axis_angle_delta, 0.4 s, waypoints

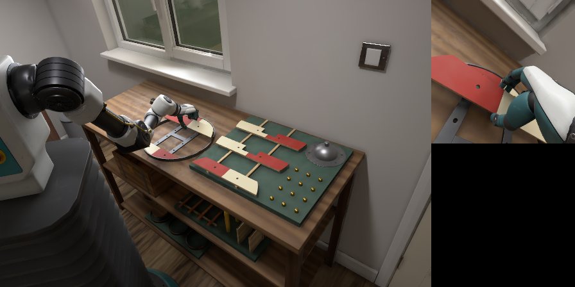R 561 -457 42, 12 -14 -98, 63 -76 19, 50, tips 15 14 124, 23 79 125, 6 79 125, -10 43 56, -22 42 50. Base. Camera -659 -458 814, 79 -7 -60, -17 -98 -11

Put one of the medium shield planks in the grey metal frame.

position: -0.1 0.1 -0.5; rotation: -0.70 0.72 -0.01 0.2; gripper: 3.6; thumb: 0.1 1.7 -0.3; index: -0.1 -0.8 -0.1; middle: 0.1 -1.0 -0.2; ring: 0.0 -0.1 0.0; little: 0.1 0.0 0.1
base: 0.0 0.0 0.0
